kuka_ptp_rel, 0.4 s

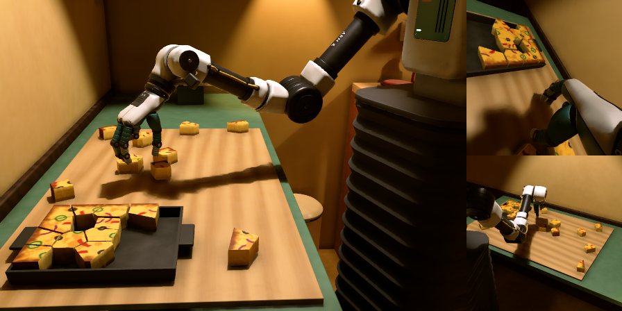R joints 32 11 84 21 -80 -15, 598 -278 96, 1 0 -100, 96 26 1, 55, tips 15 12 125, 23 82 125, 6 82 125, -10 40 66, -21 39 60. Torso joints 422. Base. Camera 777 632 439, -38 -85 -36, -91 40 1

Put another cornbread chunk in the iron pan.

PTP_REL {A1 -4.44, A2 10.02, A3 1.21, A4 -4.14, A5 3.64, A6 21.08}
GRIP(55.3)
